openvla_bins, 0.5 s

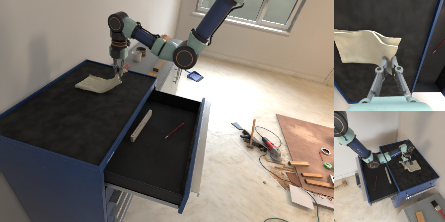R -230 -182 950, -15 78 61, 97 25 -7, 8. Camera 1532, 15 -78 -61

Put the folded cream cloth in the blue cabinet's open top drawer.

132 108 113 128 128 128 17
